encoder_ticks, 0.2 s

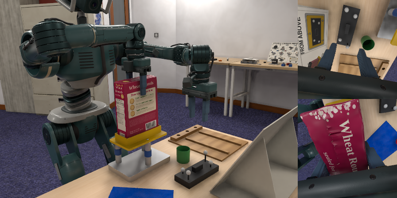R joints 101 17 -88 110 -78 91 6, 349 -2 1042, 0 0 -100, 100 -6 0, 59. L joints 83 15 -78 65 79 -96 -48, 565 79 967, 0 0 -100, -99 12 0, 45. Torso joints 405. Base. Camera 992 -625 1249, -66 70 -26, 73 68 -3
3198,2246,1048,3301,1159,3089,2120,59,2991,2220,1160,2789,2952,955,1500,45,405,0,0,2048

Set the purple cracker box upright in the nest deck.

3193,2246,1044,3303,1153,3085,2121,55,2991,2220,1160,2790,2952,955,1500,45,405,0,0,2048
